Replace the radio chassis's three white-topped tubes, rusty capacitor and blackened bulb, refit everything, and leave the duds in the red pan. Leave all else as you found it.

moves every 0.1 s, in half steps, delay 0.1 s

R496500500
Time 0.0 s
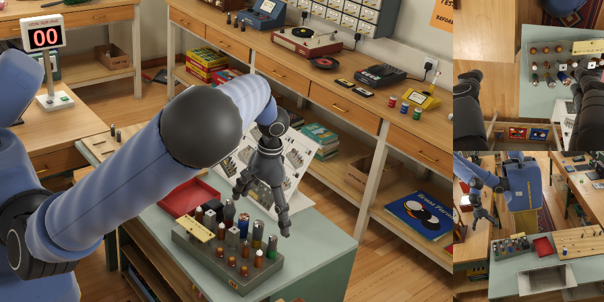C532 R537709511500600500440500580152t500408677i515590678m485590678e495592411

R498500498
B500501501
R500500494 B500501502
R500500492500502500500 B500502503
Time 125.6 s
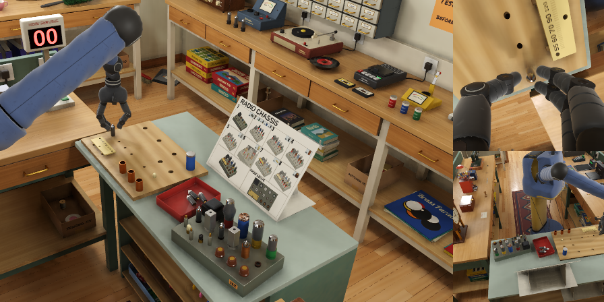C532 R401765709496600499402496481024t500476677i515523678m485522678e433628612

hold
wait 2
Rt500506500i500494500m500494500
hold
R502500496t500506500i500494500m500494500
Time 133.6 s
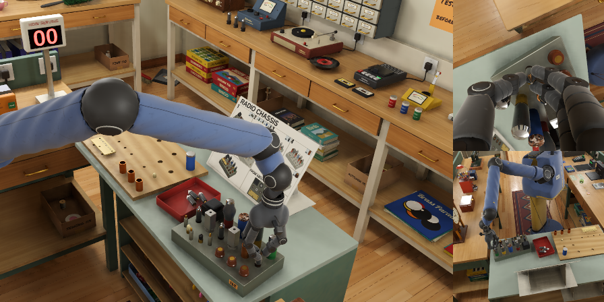C532 R542756522494600500402494481005t500486676i515513678m485513678e448629487

R502512498
hold
hold
R502508496t500506498i500494498m500494498
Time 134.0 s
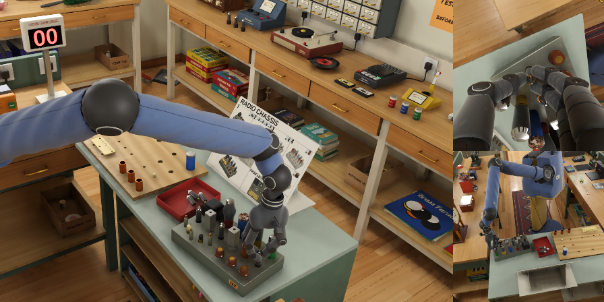C532 R542756523494600500402494481005t500486676i515514678m485513678e448629487

R502506496t500504499i500495499m500496499
R502504496t500503499i500496499m500497499
R504502496t500503499i500497499
R504498496t500502499m500498499
R502496496i500497499
R502494496i500497499
R502492496t500502500e504500508
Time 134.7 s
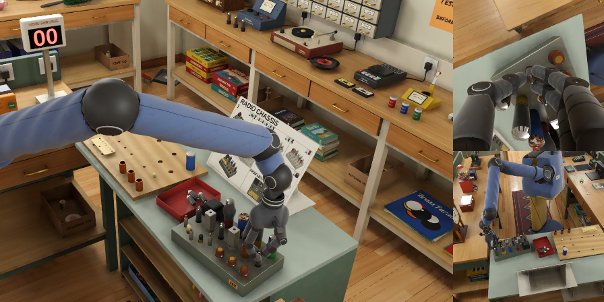C532 R542756523494600500402494481007t500485677i515514678m485514678e448629487

Ri500498499m500497499
Rt500501500
hold
hold
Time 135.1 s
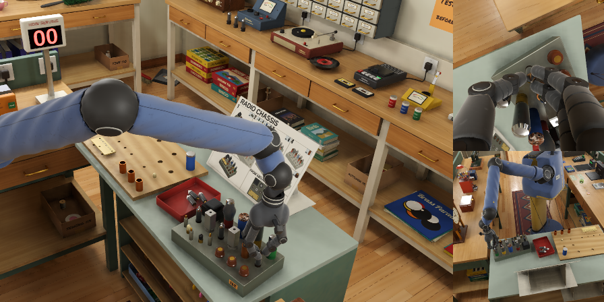C532 R542754522494600500402494481007t500485677i515514678m485515679e448629486

Ri500499500m500499500
Rt500501500i500499500m500499500
Rt500498500i500502500m500501500
Rt500497500i500503500m500503500
Rt500495500i500504500m500504500
Rt500494500i500506500m500506500
Ri500504500m500506499
Rm500502499
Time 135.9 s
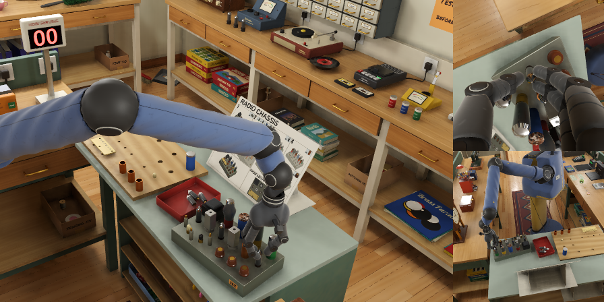C532 R543754522494600500402494481018t500479677i515519678m485520679e448629486

hold
Rm500499500
R502494498t500500499m500499500
R502476500
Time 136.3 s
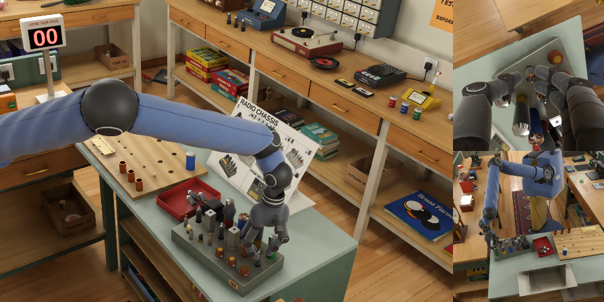C532 R543753522494600500402494481020t500478677i515520678m485521678e447629486

R500458506500496500500
R495442516500490500500
R490442527500480500500
R486456539502472500500
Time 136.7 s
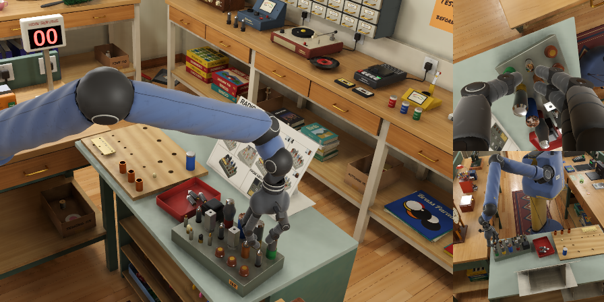C532 R541742526495600499404495473020t500478676i515520678m485521678e444621490

R483472545502468500500
R483482547500466500500
R485486547500466500500
R483492549502466500500
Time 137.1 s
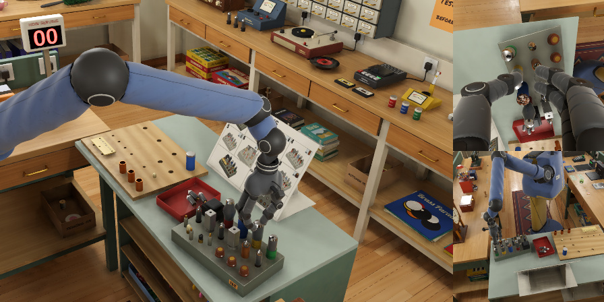C532 R537736537496600498414495450020t500478676i515520678m485521678e441614496

R483498547502466500500
R485502547502466500500
R487506547502468500500
R485512547502468500500
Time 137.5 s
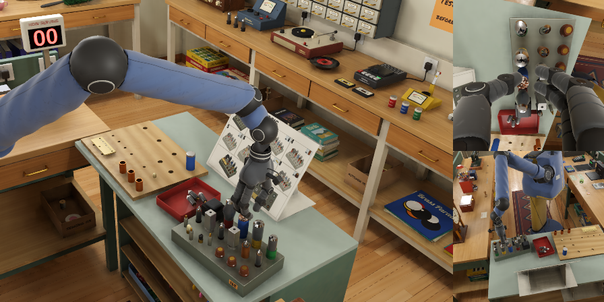C532 R533735548497600498429496430020t500478676i515520678m485521678e440611501

R488518537502474498500
R492524526502482498500
R497522512500490500500
R500512504
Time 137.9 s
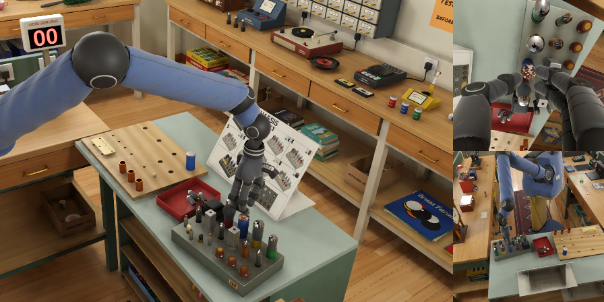C532 R531739555498600497441496420020t500478676i515520678m485521678e441610504

hold
R502504496502500500500
R502504496
hold
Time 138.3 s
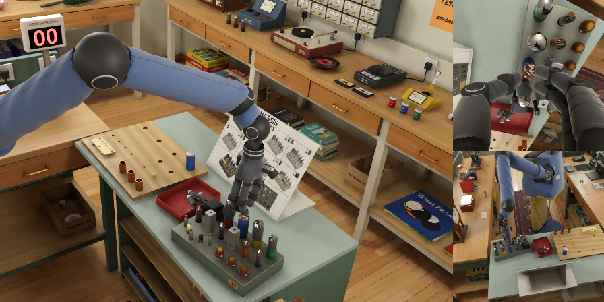C532 R531739555498600498441497420020t500478676i515520678m485521678e441611503

R502512498t500491500i500509500m500508500
R500526496
R500538494
R502544496t500498500e520522505
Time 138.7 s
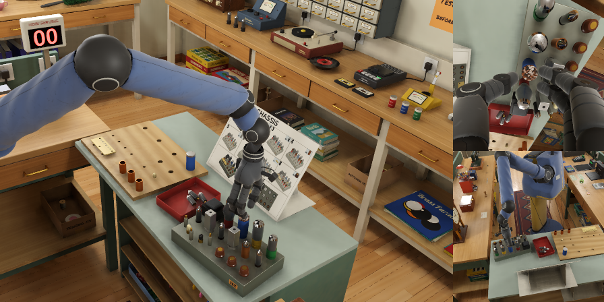C532 R531743555497600498441497420036t500470676i515528678m485528678e442613503

R504540498e520522505
R502530496
R500518496
hold
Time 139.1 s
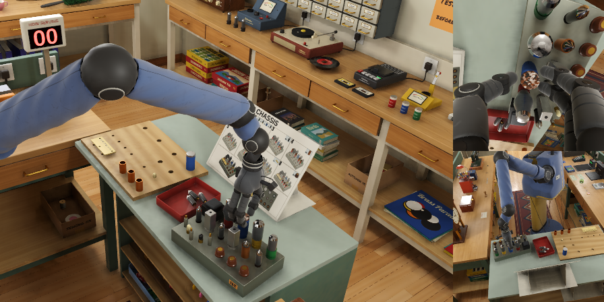C532 R531749554497600498441497420037t500469676i515529678m485529678e445616502

R502504498
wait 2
R502504498t500504500i500495500m500495500
R500504500
Rt500504500i500495500
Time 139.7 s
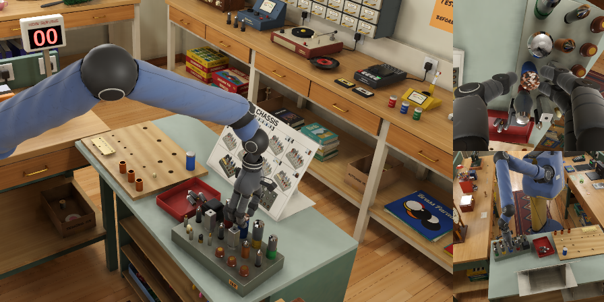C532 R531750555498600498441497420033t500471676i515527678m485527678e445616502

R500502498t500504500i500495500m500499500
Rt500504500i500494500m500501500
R502498498t500501500i500500499
R502496498t500505498i500495498m500495499
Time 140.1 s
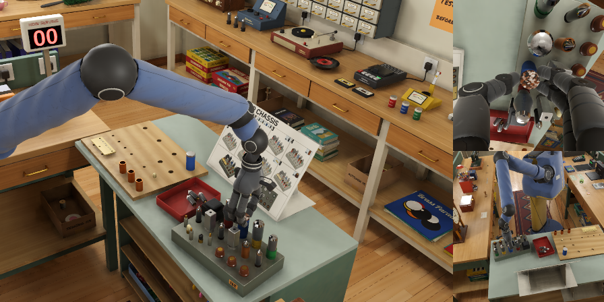C532 R531749555498600498441497420027t500475677i515523679m485525678e445616502

R502494498t500511496i500490496m500490497
R500492498t500516494i500486495m500486496
R500492498t500517493i500485494m500487495
R502492498t500517493i500485495
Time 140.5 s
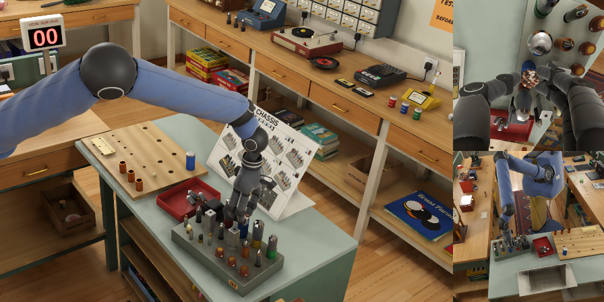C532 R531748555497600498441497420023t500476676i515522678m485522678e444615501

Rt500518493i500485495m500486496
hold
hold
Rt500514495i500489496m500490496
R500496498t500505499i500496499m500497499
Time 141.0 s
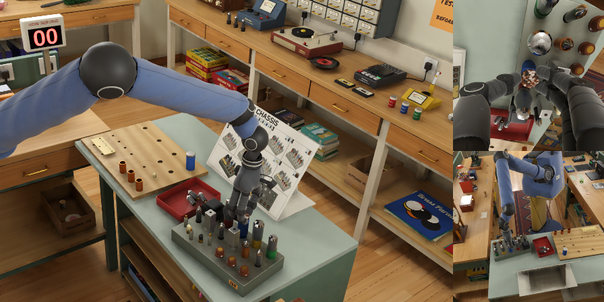C532 R531748555497600498441497420023t500477676i515522678m485522678e444615502

Rt500499500i500501500m500501500
Rt500498500i500502500m500502500
Rt500497500i500503500m500503500
Rt500496500i500504500m500504500
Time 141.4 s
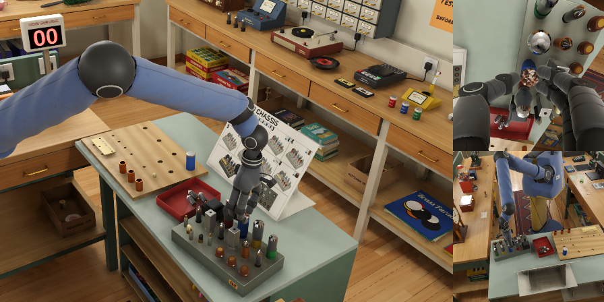C532 R530746555498600498441497420028t500474677i515524678m485524678e444614502

Ri500505500m500504500
Rm500503500
Rt500499500
Rt500499500
R500502498
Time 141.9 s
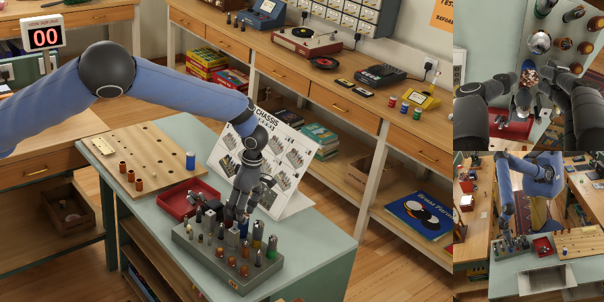C532 R530747555498600498441497420036t500470677i515529678m485528678e444615502

R502490496
R504480496
R502486498
R502498498498500500500
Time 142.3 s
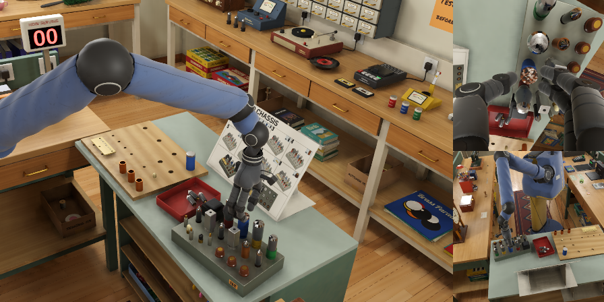C532 R530743555498600498441497420036t500470677i515529678m485529678e443613502

hold
hold
hold
hold
hold
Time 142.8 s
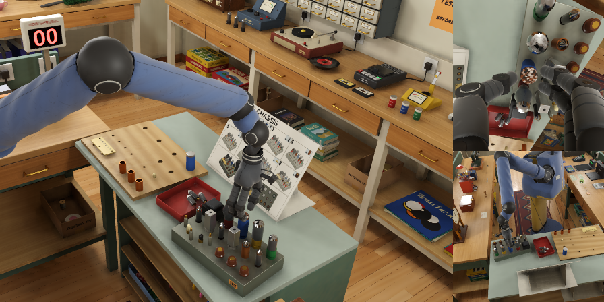C532 R531743555498600497441496420036t500470677i515529678m485529678e443613503

R502518498
R502532498502500500500
R502534496
R502524496
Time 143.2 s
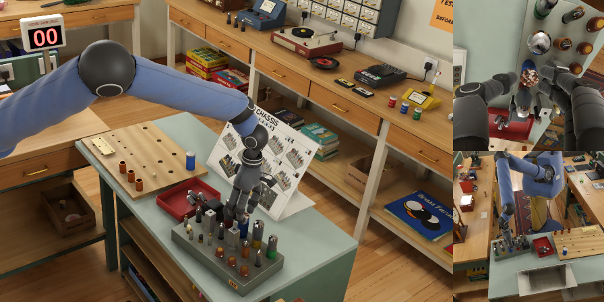C532 R531748555498600497441497420037t500470677i515529678m485529678e444615502

R502514498
hold
hold
hold
hold
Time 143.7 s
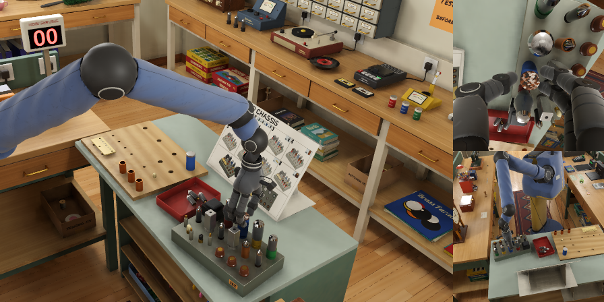C532 R531749555498600497441497420037t500470677i515529678m485529678e445616502

Rt500505500i500495500m500495500
Ri500494500
R502504496t500505500m500495500
Rt500505500i500494500m500494500
Rt500501500i500494500m500499500
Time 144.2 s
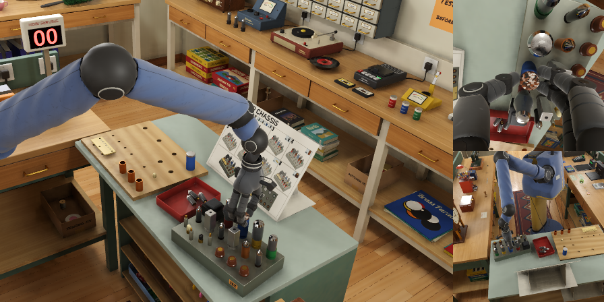C532 R531749555498600497441497420026t500475677i515523678m485524679e445616502

Ri500494500
Rt500509497i500494498m500492498
R500502498t500517494i500490496m500487496
R500500498t500518493i500489495m500486495
R500496498t500518493i500488495m500486495
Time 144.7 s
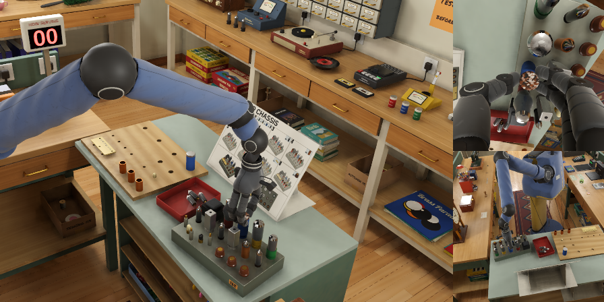C532 R531749555498600497441497420023t500476677i515520678m485523678e445616502

R502492498t500520493i500486495m500484495
R502486498t500522491i500484494m500483494
R502484498t500524490i500483493m500481493
R500488498
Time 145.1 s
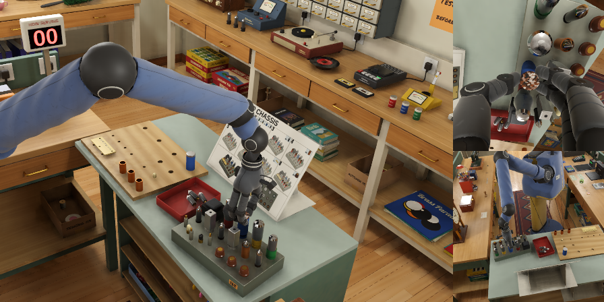C532 R531747555498600498441497420022t500477676i515521678m485523679e444614502

Rt500521492i500484494m500482494
Rt500516494i500488495m500486495
hold
Rt500513496i500491497m500489497
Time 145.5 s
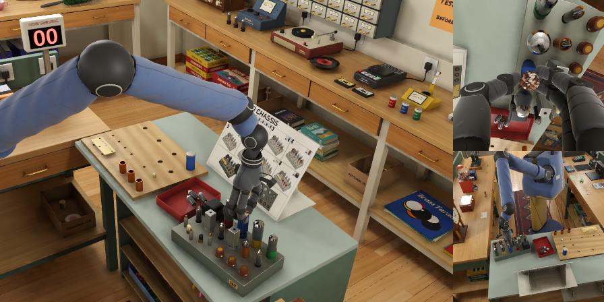C532 R531747555498600498441497420023t500477677i515521678m485523679e444614502

Rt500504499i500497499m500496499
R502502498t500499500i500501500m500501500
Rt500498500i500502500m500502500
Rt500497500i500503500m500503500
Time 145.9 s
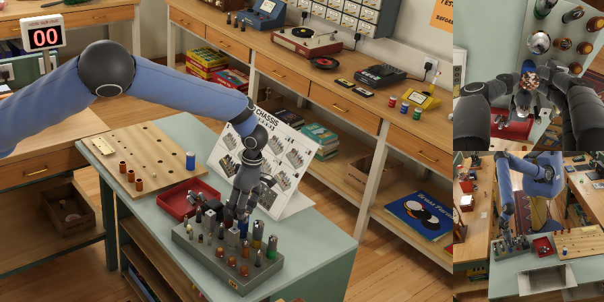C532 R531746555498600497441497420027t500474677i515522678m485525679e444614502

Rt500497500i500504500m500504500
Rt500495500i500506500m500505500
Rt500497499m500503499
Rm500501499
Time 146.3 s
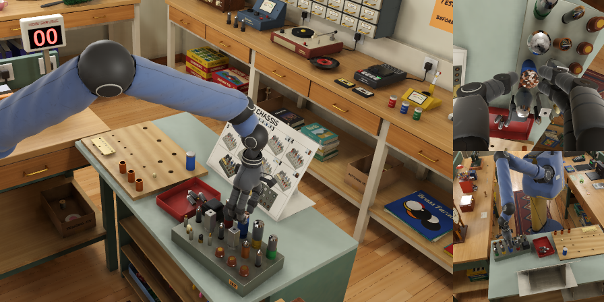C532 R531746555498600497441497420036t500470677i515528678m485529679e444614502

hold
R502502498
R502490498
R502480498
R502490498
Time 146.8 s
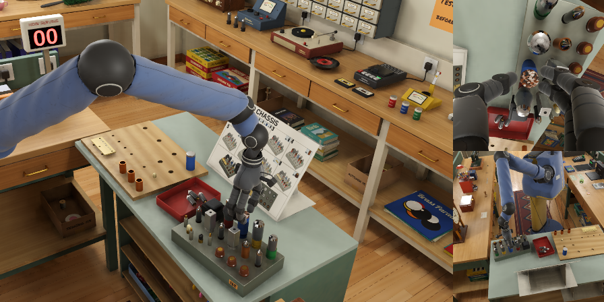C532 R531745555498600497441497420037t500470676i515529678m485529678e443613502

R504508496
R504514496
hold
hold
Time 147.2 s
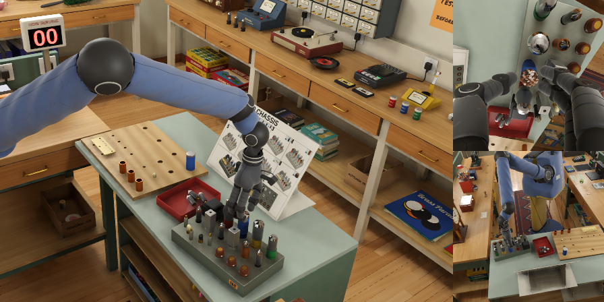C532 R531745555498600497441497420037t500470676i515529678m485529678e443613502

R502504498498498500500
R502504498
R502504498500500500500
R502506498
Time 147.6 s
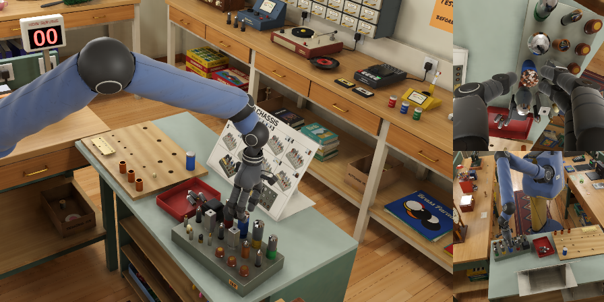C532 R531745555498600496441496419037t500470676i515529678m485529678e443613503

R500514496
R500524496
R500526498502502500500
R502522498
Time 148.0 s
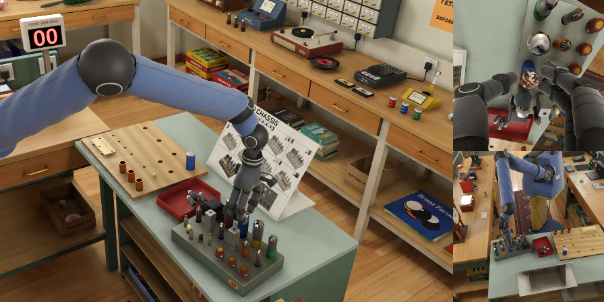C532 R531748555498600497441496419037t500470676i515529678m485529678e444615502

R502514496500500500500
hold
hold
hold
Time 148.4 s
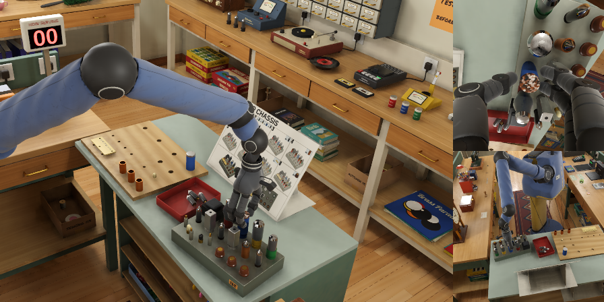C532 R531750555498600497441496420037t500470676i515529678m485529678e445616502

hold
Rt500503501i500495500m500496500
Rt500504501i500494500m500495500
R502502498t500505500i500494500m500495500
Rt500506500i500494500m500495500
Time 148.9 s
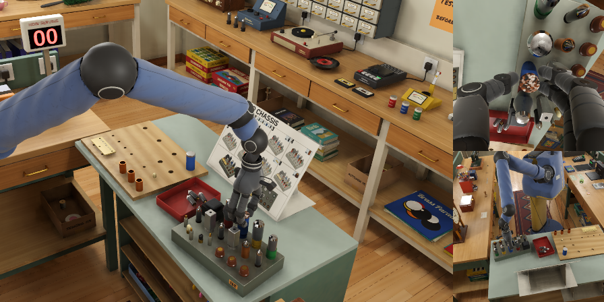C532 R531749555498600497441497420029t500473677i515524678m485525678e445615502

Rt500506500i500494500m500495500
R502504498t500500499i500494500m500500499
Rt500506497i500495498m500495498
Rt500517494i500489495m500488496
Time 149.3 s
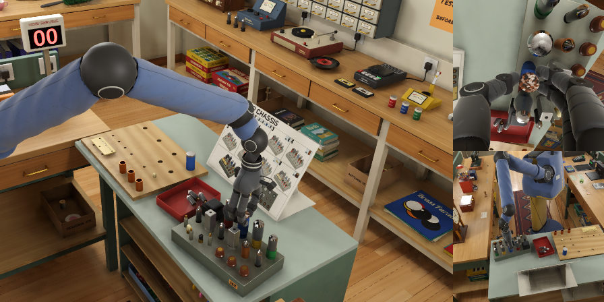C532 R531749555498600497441496420026t500474677i515520679m485524678e445615502

Rt500521492i500487494m500485495
hold
Rt500518493i500486495
hold
hold
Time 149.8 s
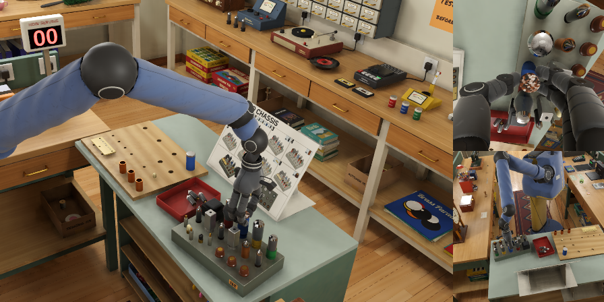C532 R531749555498600497441497420023t500477676i515520678m485523678e445616502

R502500496
R502498496
R502498498
R500498498
R500494498
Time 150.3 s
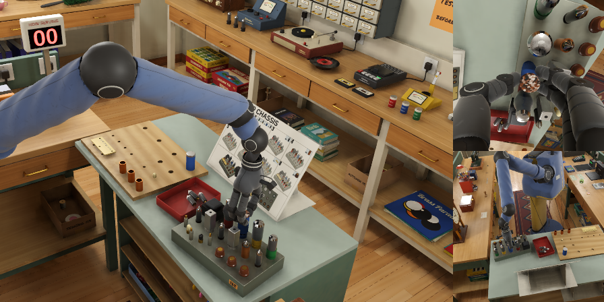C532 R531748555498600497441497420023t500477676i515520678m485523678e444615502

R502492496
R502496496t500519492i500485494m500484495
Rt500522491i500483493m500482494
Rt500524489i500481492m500481493
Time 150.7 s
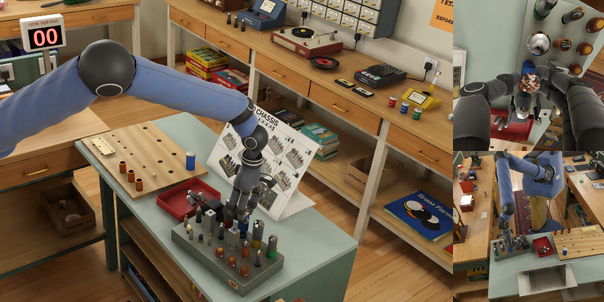C532 R531747554498600497441497420022t500477676i515520678m485523678e444614502

Rt500525489i500480492m500480493
R502500498t500524490i500481493m500481493
R502480498t500522491i500482493m500482494
R502456500t500521491i500483493m500483494
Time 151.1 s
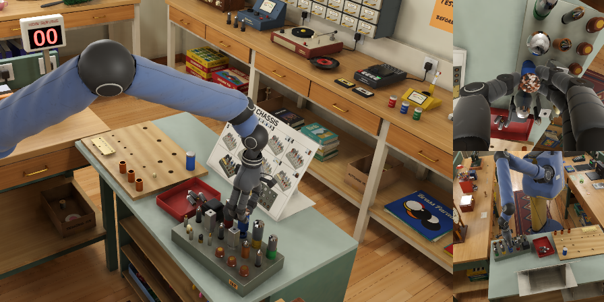C532 R531745554498600497441497420022t500477676i515520678m485523678e443613502

R498428502t500520492i500484494
R492410507e471458520
R481406521500502500500m500484494
R468414536500504500500
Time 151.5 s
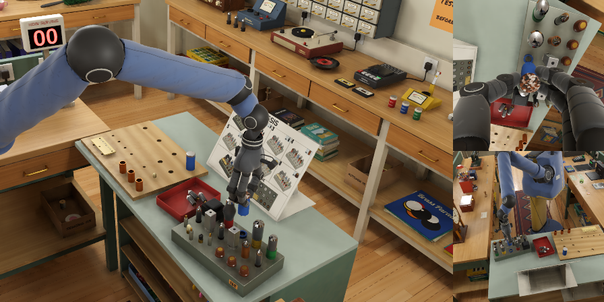C532 R528726557499600497440497420022t500477676i515520678m485523678e436604504

R455434555502504502500t500519493i500485495m500484495
R442458571502506502500
R435488576502506500500m500485495
R435510578502506500500i500485494e520522495
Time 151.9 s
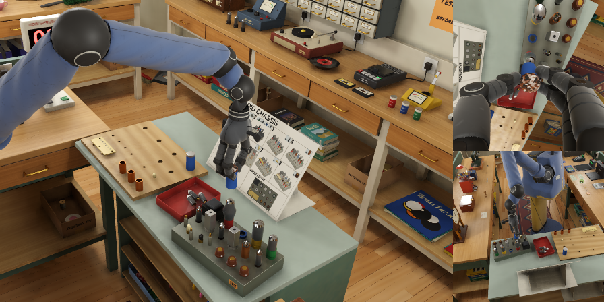C532 R516716572499600498437498422023t500477676i515520678m485523678e430598504

R435526574502506500500e534536494
R438540570502506502500
R438548568502506502500
R440558566502506500500
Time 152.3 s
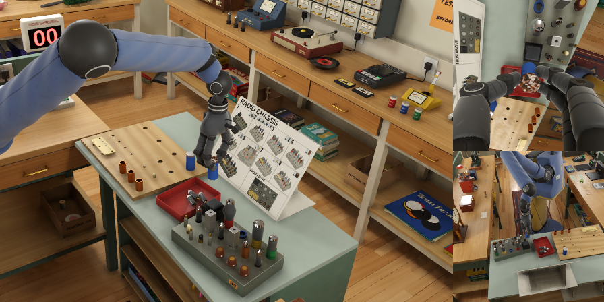C532 R501723588499600499433498425022t500477676i515520678m485523678e436605502

R442566563502506500500
R446572561502506500500
R452574557502504500500
R459574548502504500500
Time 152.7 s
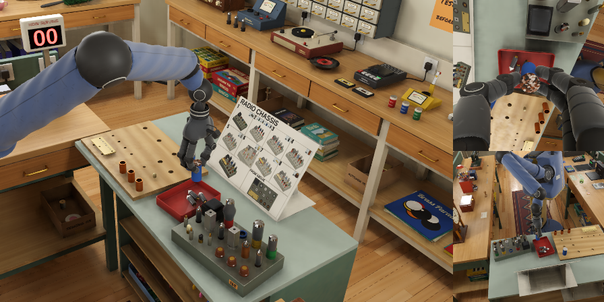C532 R489738602500600499430499428022t500477676i515520678m485523678e444613507

R472566530
R487550515
R496528504
hold
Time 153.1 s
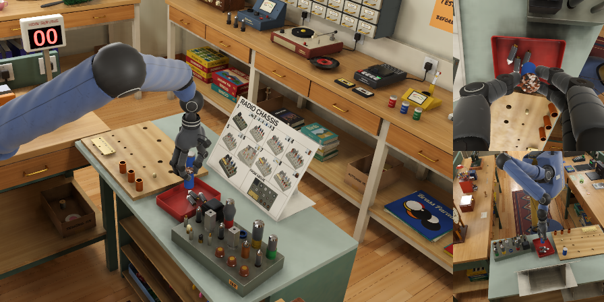C532 R485748607500600499429500429022t500477676i515520678m485523678e449619510

R502502496502500500500
hold
R502502496500500500500
R500506496494500494500
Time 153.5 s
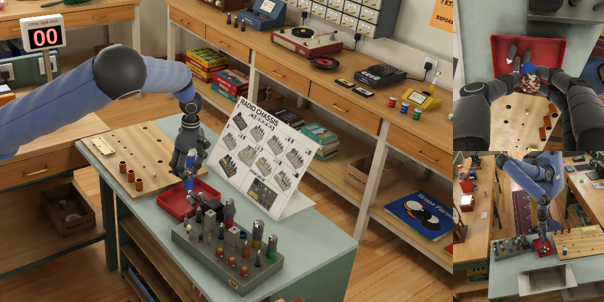C532 R485748607500600500429500429022t500477676i515520678m485523678e449619509

R496514496489500487500
R492520498481500481500
R490524497477500477500
R488526495475500476500e514502599
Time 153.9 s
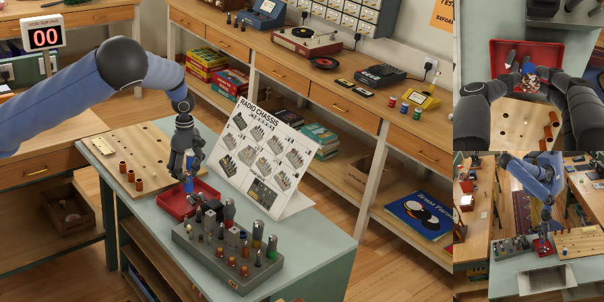C532 R483752607514598487429501429022t500477676i515520678m485523678e449616521

R488526495475500476500e516510601
R492526496477500477500e505502611
R490524495479500479500
R488522495479500479500
